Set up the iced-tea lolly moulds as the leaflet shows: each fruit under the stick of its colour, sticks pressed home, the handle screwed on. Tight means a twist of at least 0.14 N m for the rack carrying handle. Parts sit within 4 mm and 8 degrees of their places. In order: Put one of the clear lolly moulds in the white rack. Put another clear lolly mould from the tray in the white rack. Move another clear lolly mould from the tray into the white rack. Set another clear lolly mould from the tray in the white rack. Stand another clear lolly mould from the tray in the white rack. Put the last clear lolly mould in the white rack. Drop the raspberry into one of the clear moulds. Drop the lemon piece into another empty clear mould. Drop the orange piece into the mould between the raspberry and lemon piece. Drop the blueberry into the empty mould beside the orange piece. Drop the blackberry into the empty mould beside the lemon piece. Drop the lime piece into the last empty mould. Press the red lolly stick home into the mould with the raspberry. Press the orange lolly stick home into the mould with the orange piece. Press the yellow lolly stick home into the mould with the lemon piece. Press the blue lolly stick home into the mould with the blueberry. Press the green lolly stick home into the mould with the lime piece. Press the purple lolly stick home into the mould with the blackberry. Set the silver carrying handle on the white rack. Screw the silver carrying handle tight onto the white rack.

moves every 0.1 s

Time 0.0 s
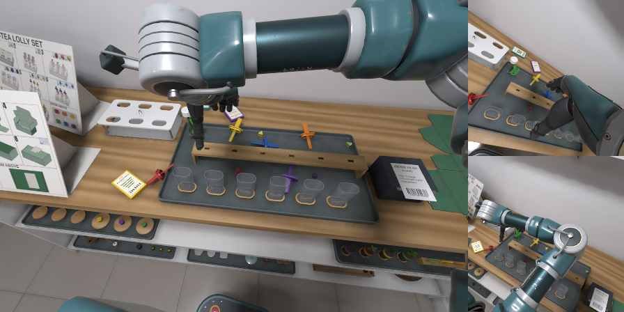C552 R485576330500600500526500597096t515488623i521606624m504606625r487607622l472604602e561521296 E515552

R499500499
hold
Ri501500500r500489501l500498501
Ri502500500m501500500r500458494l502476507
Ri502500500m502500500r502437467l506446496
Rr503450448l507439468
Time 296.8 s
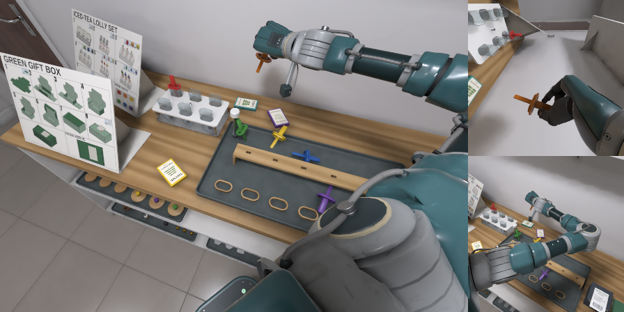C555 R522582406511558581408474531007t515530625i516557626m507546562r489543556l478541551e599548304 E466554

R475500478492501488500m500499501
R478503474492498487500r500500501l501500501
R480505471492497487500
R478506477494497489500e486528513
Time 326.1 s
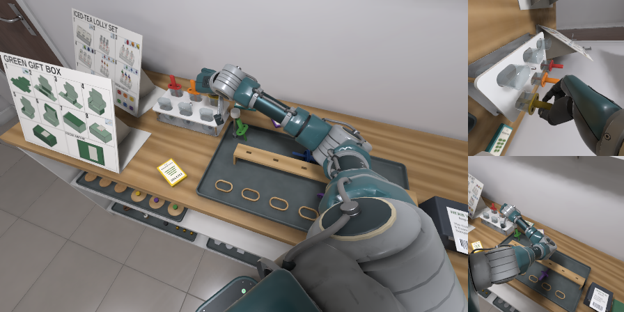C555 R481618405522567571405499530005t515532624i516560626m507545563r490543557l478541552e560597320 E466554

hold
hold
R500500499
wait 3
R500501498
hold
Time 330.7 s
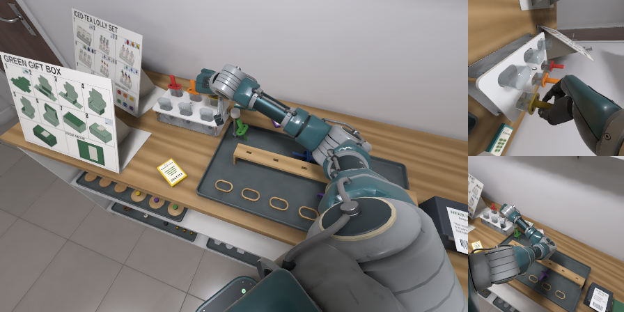C555 R481618405522567571405500530005t515532624i515560626m507545563r490543556l478541551e560597320 E466554

Rt501500500i500501500
Rt500499500i500501500
Rt500498500i500501500
Rt500497500i500501500
Rt500497500i499502500
Rt500492500i499509500m500500502r500499502l500500502
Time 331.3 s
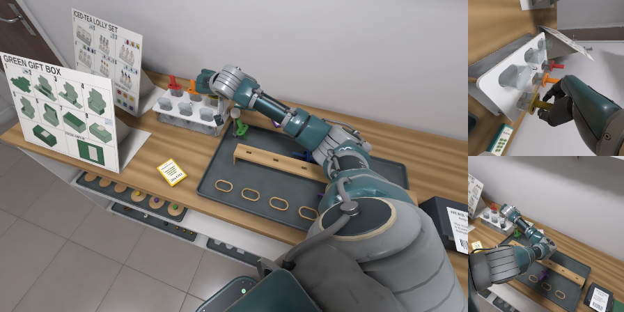C555 R481618405522567571405500530010t515529624i515563626m507545563r490543556l478541551e560597320 E466554

R500499498t500492500i500510500m500499507r500498506l500499503
Rt500494500m500500505l501498506
Rm500500503r500499503
Rm500500505r500500502l500500503
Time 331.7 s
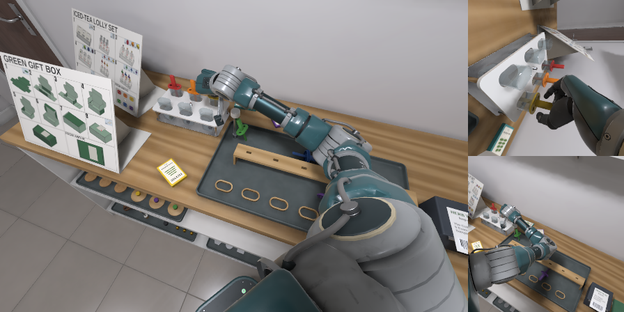C555 R481618405522567571405500530022t515521624i515573626m507544569r490541562l479539556e561597320 E466554

Rr500500502l500500502
Rm500500504
Rr500500502
Rm500500501r500500502l500500501
Rr500500502
hold
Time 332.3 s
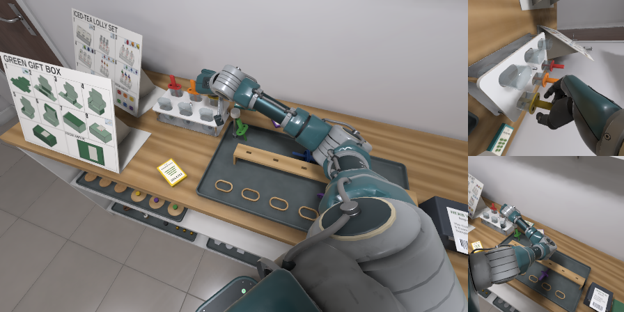C555 R481618405522567571405500530022t515521624i515573626m507544574r490540565l478539559e561597320 E466554

R499495495t500501500i500499499l501500501
R497489489
R496479483500501500500i500499500
R497470478498504501500
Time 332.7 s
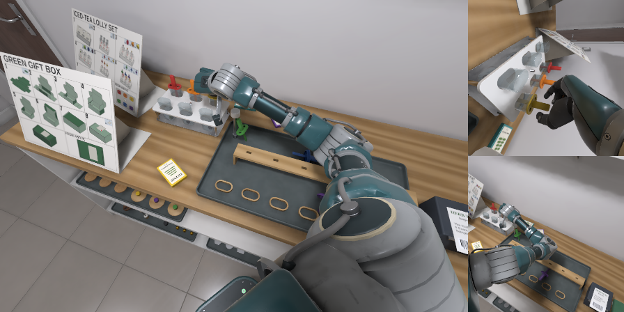C555 R480614401522567571405500530021t515522624i515572625m507544574r490540566l479539560e561596320 E466554

R501464477496508502500
R505461480494512503500
R509463484492514504500
R513469486491514505500
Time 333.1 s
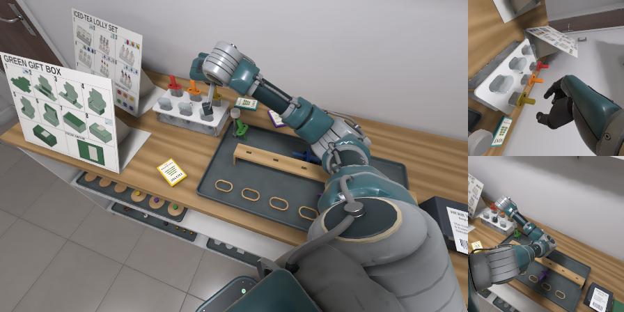C555 R482599393529574561410499544021t515522624i515572626m507544574r490540566l479539560e559593323 E466554

R518480486491514505500
R523490485491513506500
R526498484490512508500
R528501484490512508500
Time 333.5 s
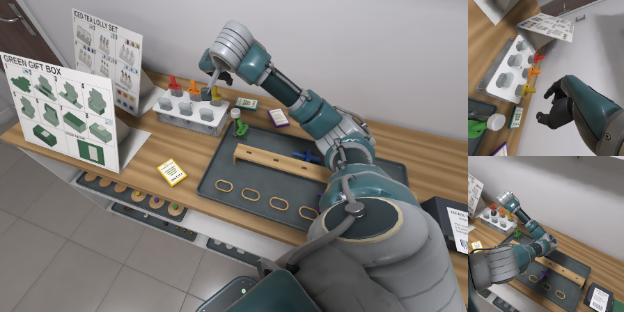C555 R492595386530585543421497562021t515522624i515572626m507544574r490540566l479539560e564592322 E466554

R529502484491513508500
R529501483491513508500
R529501483491512508500
R528501483491512508500
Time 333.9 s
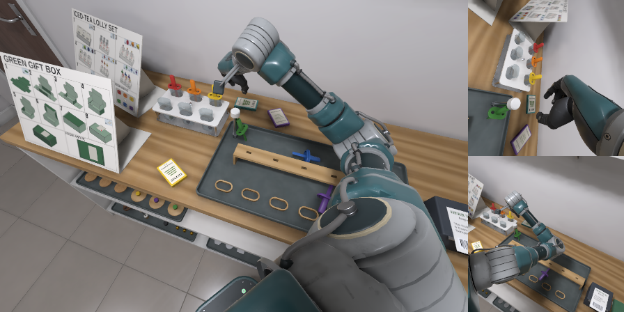C555 R504596379526593526434497575021t515522624i515572626m507544574r490540566l479539560e574591316 E466554

R527502484490512508500
R527501485490512508500
R528501486490512507500
R529502485491512507500
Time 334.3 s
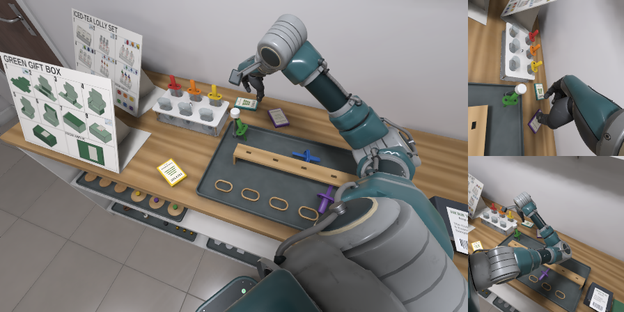C555 R514597373519598511446501584021t515522624i515572626m507544574r490540566l479539560e580590312 E466554

R530503484491512508500
R531503483491512508500
R531503484491512508500
R530505485492511509500
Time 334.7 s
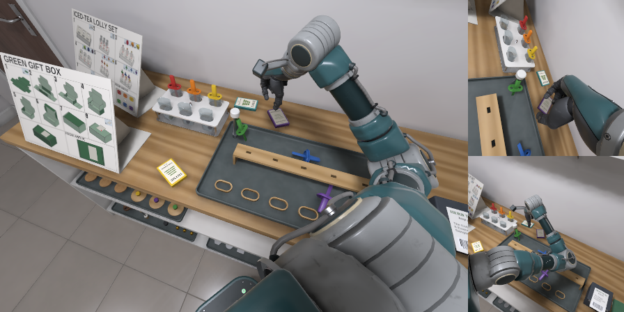C555 R527598366507600496461506592021t515522624i515572626m507544574r490540566l479539560e586594303 E466554

R529510486495511510500
R528514486498511512500
R527517486500511513500
R526517487501511513500
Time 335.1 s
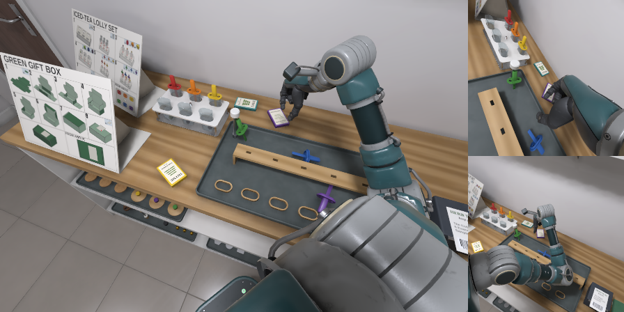C555 R538604361488599492475505597021t515522624i515572626m507544574r490540566l479539560e585608289 E466554

R526517487501511512500
R526518487501511512500
R526519488500510513500
R526519488500510513500
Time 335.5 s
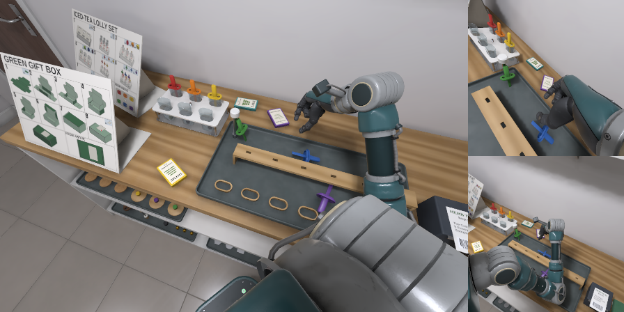C554 R548611356469595497490500600021t515522624i515572626m507544574r490540566l479539560e579619273 E466554

R526520489501511513500
R525520489501511513500
R524519488501511513500
R523519488501511513500
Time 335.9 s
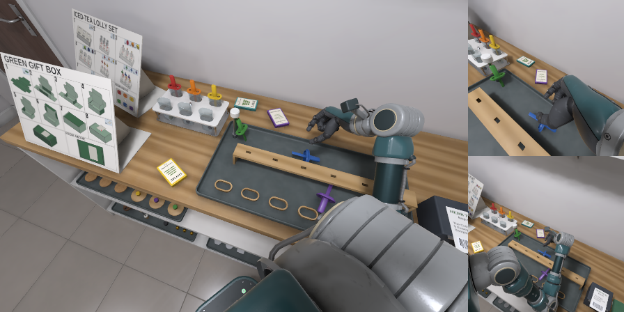C554 R558619352451587504506498600021t515522624i515572626m507544574r490540566l479539560e571626260 E466554

R520517489501509511500
R515513492500507509500
R509509495500504505500
R503507497500502502500
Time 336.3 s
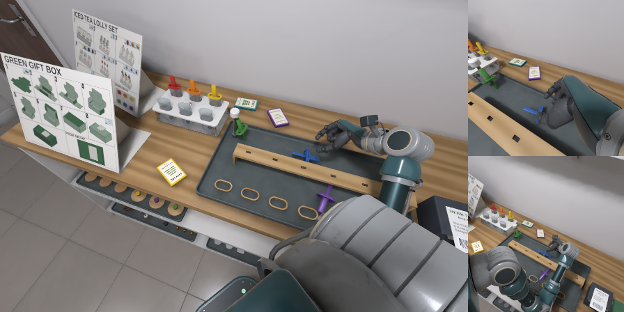C554 R565625349440580511517499599021t515522624i515572626m507544574r490540566l479539560e566629254 E466554

R500508498
R500511499
R500513499
R499513499
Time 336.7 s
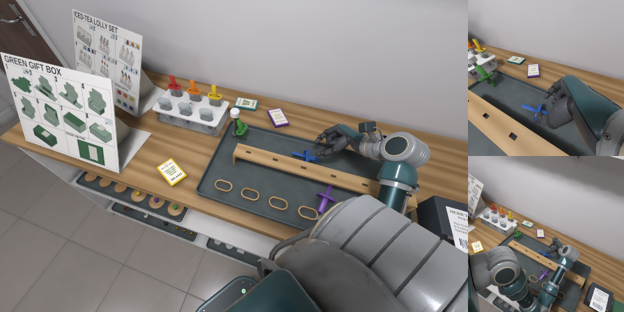C554 R565629349440579511517499598021t515522624i515572626m507544574r490540566l479539560e564630252 E466554

R498513499
R497514499
R498512499e492503499
R498508499
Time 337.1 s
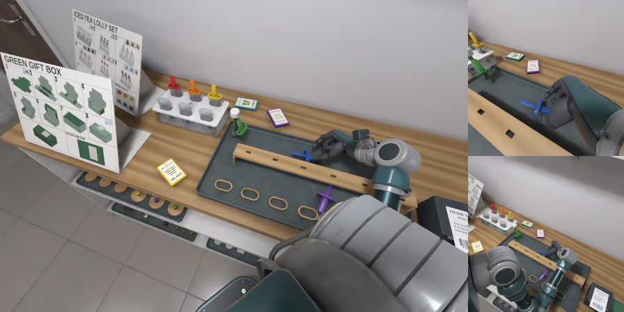C554 R565635349440579511517499598021t515522624i515572626m507544574r490540566l479539560e561631250 E466554

R499504499
R499502499
hold
R499500500
hold
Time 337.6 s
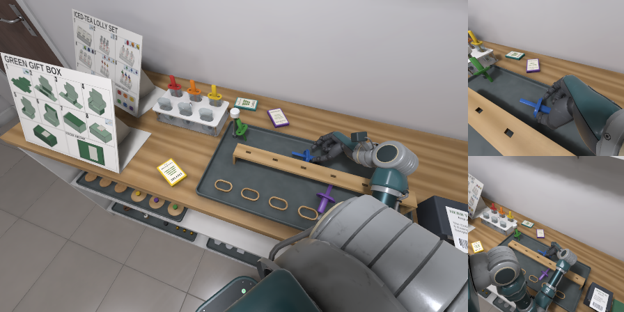C554 R565636349440580511517499598021t515522624i515572626m507544574r490540566l479539560e561632250 E466554

R499501500
R500503500
R500507501
R500510503
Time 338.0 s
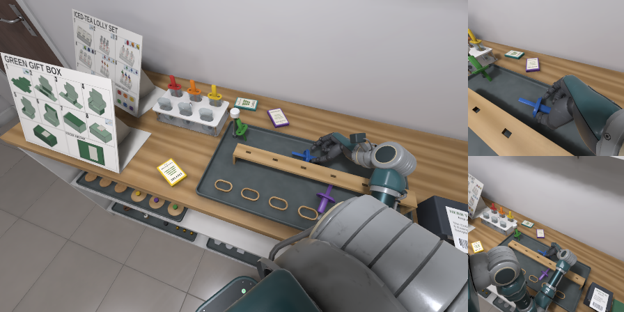C554 R565638349440580511517499598021t515522624i515572626m507544574r490540566l479539560e560632250 E466554

R500511503
R499512501
R499511500
R500507499
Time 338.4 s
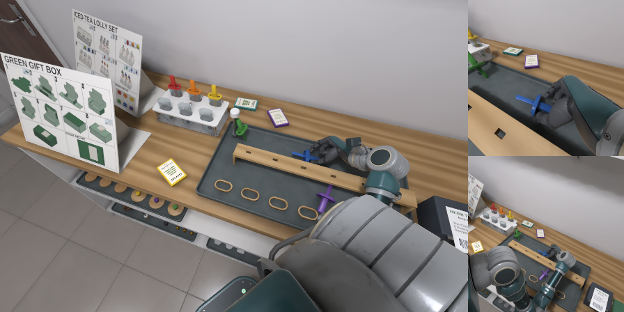C554 R565643350440579511517499598021t515522624i515572626m507544574r490540566l479539560e559632250 E466554

R500503499
R500501499
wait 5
R499499500
hold
hold
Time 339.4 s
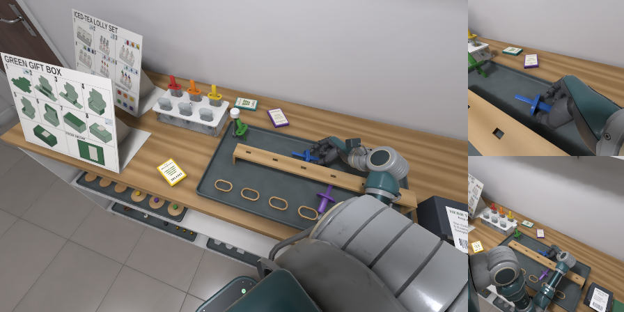C554 R565644350440580511517499598021t515522624i515572626m507544574r490540566l479539560e559632250 E466554

hold
Rt500504500i500495500
hold
Rt500504500i500494500
Rt500504500i500494500
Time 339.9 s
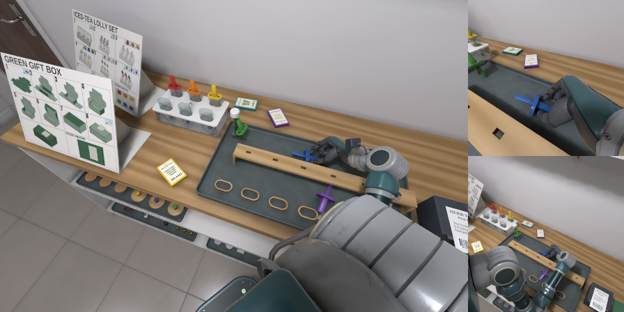C554 R565644350440580511517499598014t515526624i515566626m507544574r490540566l479539560e559632250 E466554

Rt500504500i500494500
Rt499504500i500494500
Rt500504500i501494500
Rt500504500i501494500
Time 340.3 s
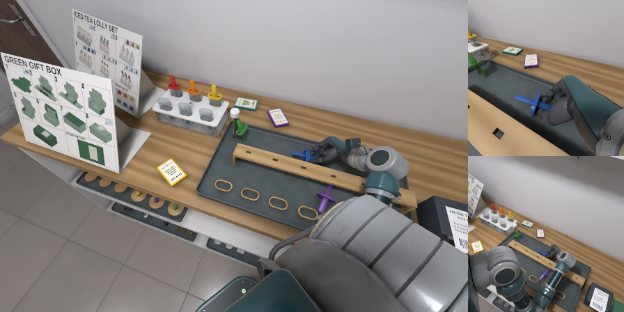C554 R565644350440580511517499598007t515530625i516560626m507544574r490540566l479539560e559632250 E466554

Rt500502499i500496498
Rt500509497i501490496m500500498r500500498l500500498
Rt501515495i502485494m500500497r500500497
Rt502518494i503484494m500500497l500500497
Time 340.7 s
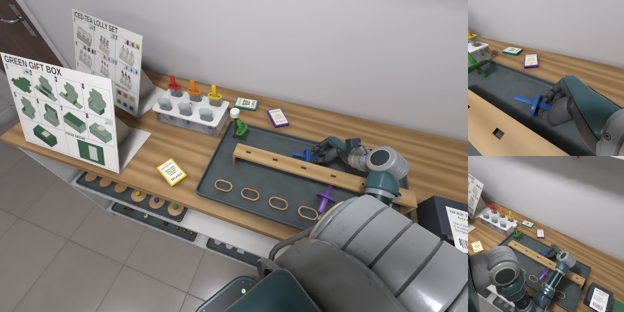C554 R565644350440580511517499598005t515531624i516558625m507544572r490540564l479539558e559632250 E466554

Rt502517495m500500497r500500497
Rm500500497r500500497l501500498
Rm500500497l501501498
Rm500500497r500500497l501501498
Rm500500497l500500498
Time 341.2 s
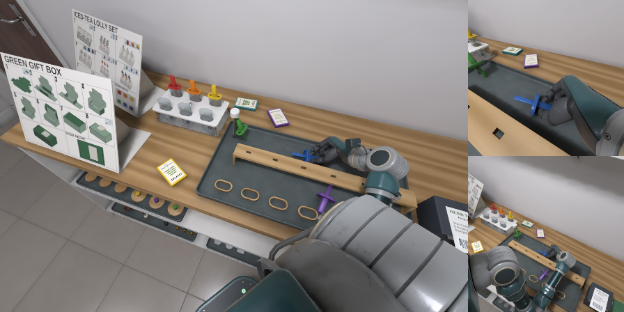C554 R565644350440580511517499598005t515531624i516558625m507544567r490541560l479540555e559632250 E466554

R499498500
R499493500m500500497r500501497l500500498e500493502
R499485499e500485501
R499477499e501479501
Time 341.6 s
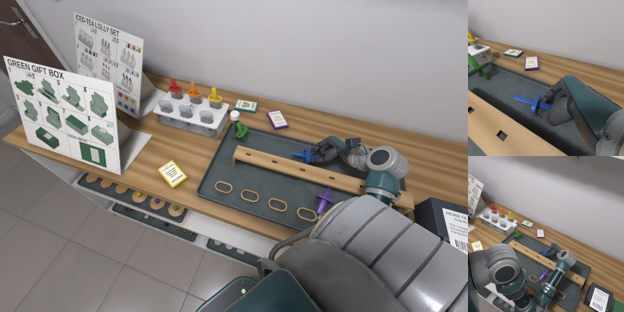C554 R565643350440580511517499598005t515531624i516558625m507544564r490541557l479540552e559633250 E466554

R499472499t503516495m500501498r499501499l500501499e503478502
R499474500e502478502
R499477500e501478502
R499479499r500502499l500501499e501478501
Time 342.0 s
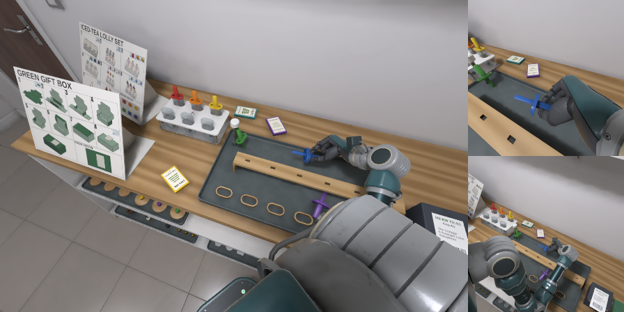C554 R565642350440580511517499598006t516531624i516558625m507545562r490542556l478541552e559633250 E466554

R499478499e501478501
R499479499e501478501
R499479500e501478501
R499479499e501478501
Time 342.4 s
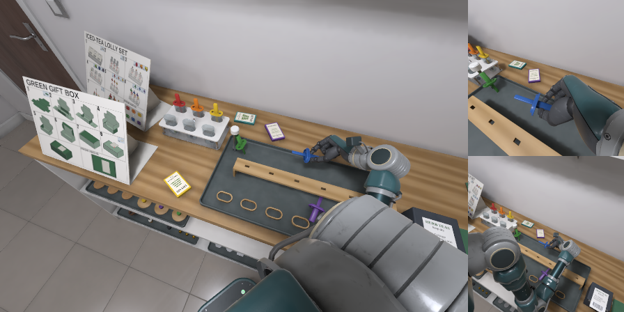C554 R565642350440580511517499598006t516531624i516558625m507545562r490543556l478542551e559633250 E466554

R500482499e499479501
R500488499e498484501
Re500492501
hold
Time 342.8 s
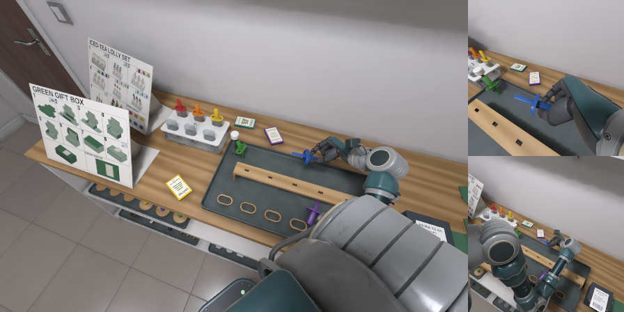C554 R565644350440580511517499598006t516531624i516558625m507545562r490543556l478542551e559632250 E466554

hold
hold
R499499499
R496498500501499499500
R489495502503498496500
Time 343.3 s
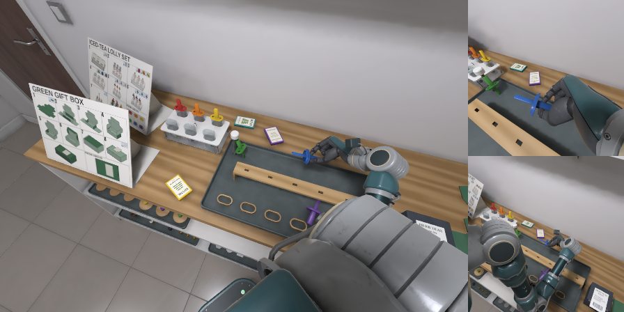C554 R565643350441580511517499599006t516531624i516558625m507545562r490543556l478542551e559632250 E466554

R482490503505496492500
R475485504506494489500
R471483505508493487500
R470481505508493487500e506498499
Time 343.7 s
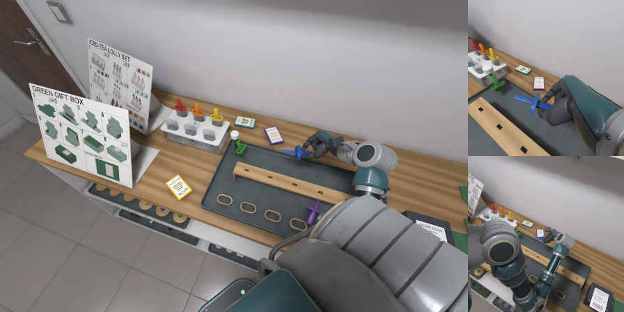C554 R556638352452587514509489599006t516531624i516558625m507545562r490543556l478542551e557633249 E466554

R470481505508492487500e513495498
R470481505508492487500e511496502
R469482506509493487500
R468484506509493487500
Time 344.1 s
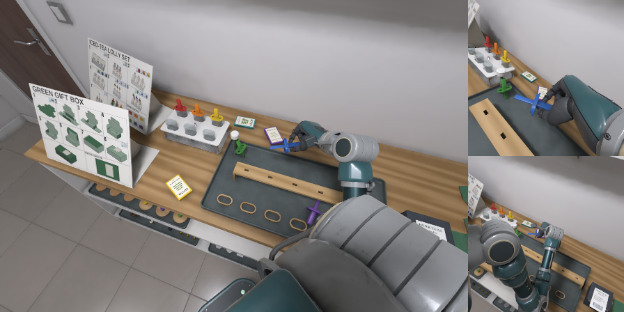C554 R544631355468592520495477597006t516531624i516558625m507545562r490543556l478542551e560632250 E466554

R468486506508492487500
R468488506508492487500
R469490506508493487500
R469490507509493487500
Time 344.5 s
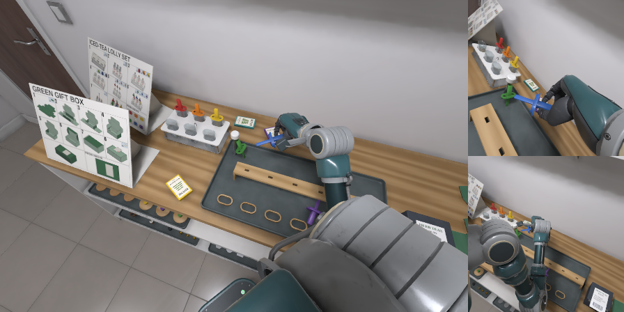C554 R532627358483594528479468593006t516531624i516558625m507545562r490543556l478542551e559632254 E466554

R468491508509493487500
R469492509508492487500
R469493509508492487500
R470493508508493487500
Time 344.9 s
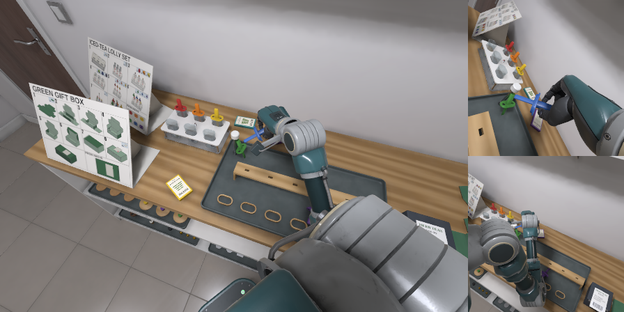C554 R520623363498592538463464585006t516531624i516558625m507545562r490543556l478542551e558633261 E466554

R470493507509493486500
R469492508509492486500
R468492508508492487500
R468493508508493487500
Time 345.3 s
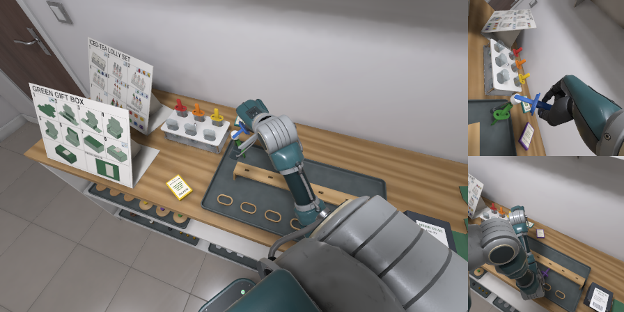C554 R508620367511586550446463576006t516531624i516558625m507545562r490543556l478542551e555633270 E466554

R468494508508493487500
R469494508509492487500
R469493508509492487500e484500517
R469493508508493487500e480500516
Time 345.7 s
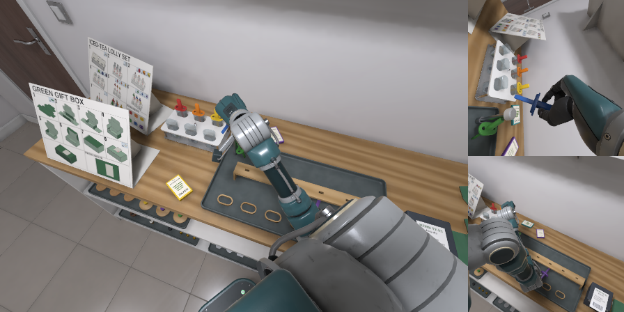C555 R495617372521576561432467565006t516531624i516558625m507545562r490543556l478542551e549632277 E466554

R468496509508493487500e482498517
R468500512508492487500
R468505514508492487500
R467506515509492487500
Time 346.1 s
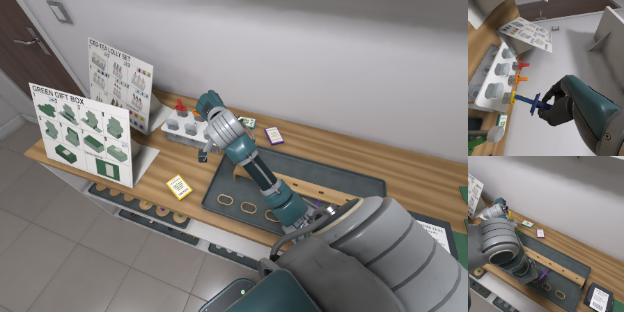C555 R483617378528564571420475554006t516531624i516558625m507545562r490543556l478542551e543631285 E466554

R466507515509492487500
R467507516508492487500
R468507516508493487500
R468509514509493487500
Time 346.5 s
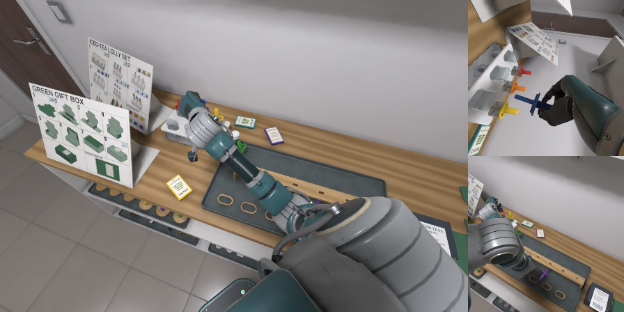C555 R469620386531549581411486543006t516531624i516558625m507545562r490543556l478542551e537629292 E466554

R467513512508493489500t503517495
R466517511505495492500
R470519510503497496500
R478519507501498499500
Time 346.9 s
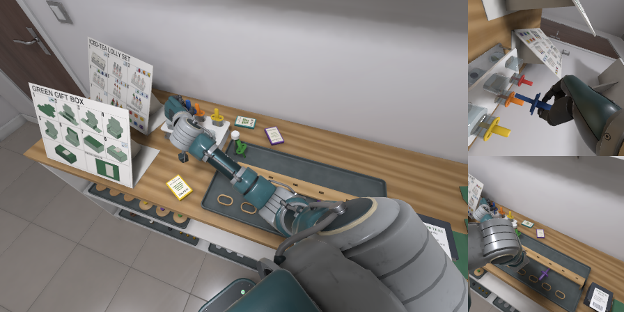C555 R456626392531538587407494536005t517531624i516558625m507545562r490543556l478542551e528627296 E466554

R487516503
R495511499
R499510498
R500512498
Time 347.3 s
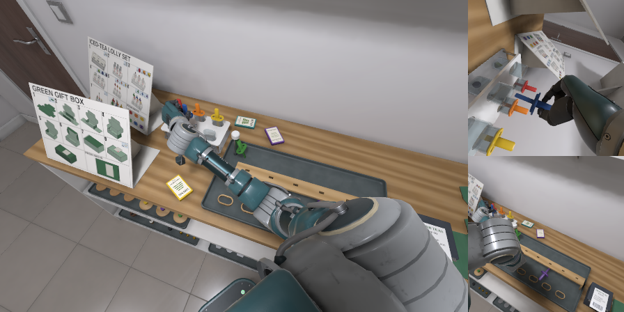C555 R453632393530538587407494535005t517531624i516558625m507545562r490543556l478542551e526627295 E466554

R500515499
R501515499
R501513499
R501509498
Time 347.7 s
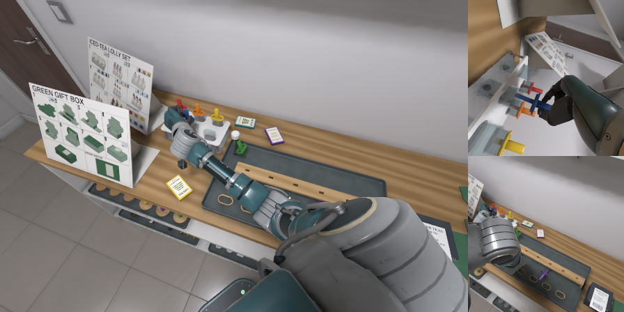C555 R453638393530539587407494535005t517531624i516558625m507545562r490543556l478542551e526628293 E466554

R500506498
hold
R500500498
hold
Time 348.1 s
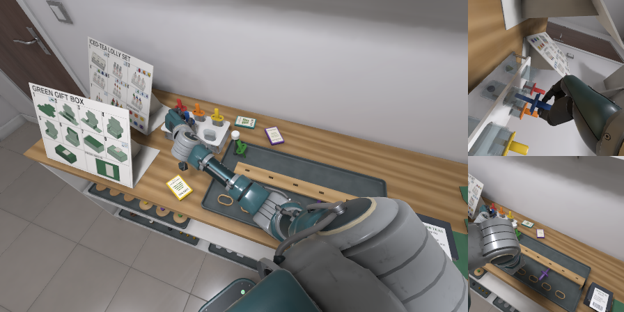C555 R453640393530539587406494535005t517531624i516558625m507545562r490543556l478542551e526629292 E466554

R500499498500500499500
hold
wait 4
R500498498
Rt501517494
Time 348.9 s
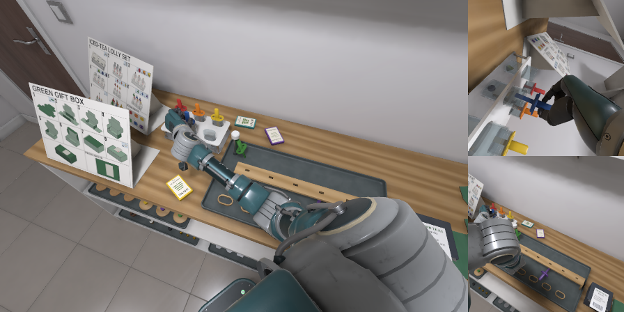C555 R453640393530539587406495535005t517531624i516558625m507545562r490543556l478542551e526629292 E466554

hold
hold
R500502499
R500504499500499499500
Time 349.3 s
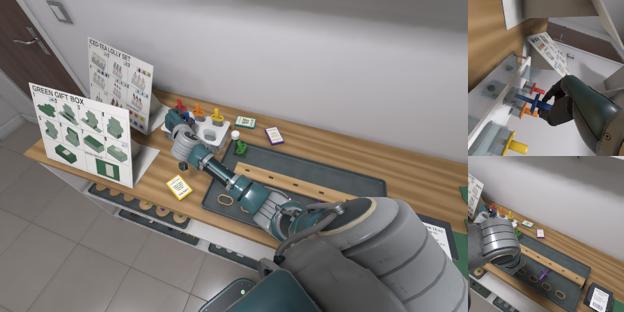C555 R453640393530539587406495535005t516532624i516558625m507545562r490543556l478542551e526629292 E466554

R500506499500498498500
R500507498501497498500
R500508499501497498500
R501507500500497498500
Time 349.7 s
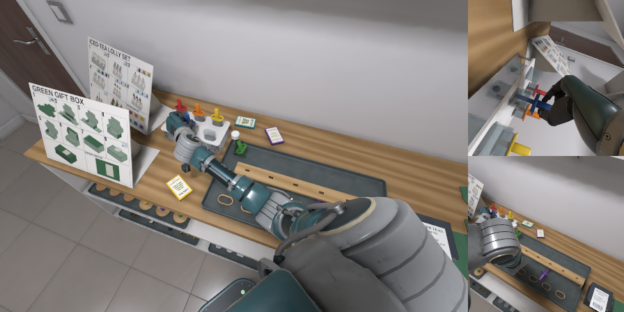C555 R453643393528537588405497532005t516532624i516558625m507545562r490543556l478542551e527629292 E466554

R501505499500498498500
R500503498
R499501498500499499500
R499500498
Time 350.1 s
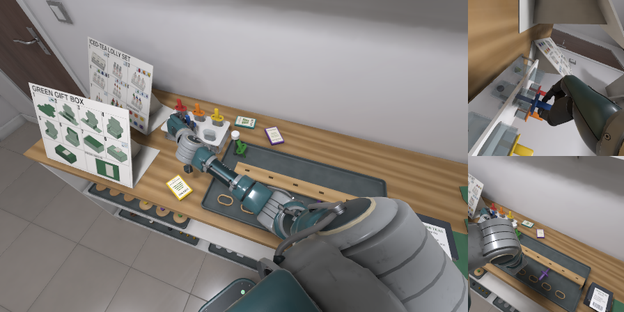C555 R453645393527537589404499529005t516532624i516558625m507545562r490543556l478542551e528628293 E466554

hold
hold
R500500499501500501500
R500501500
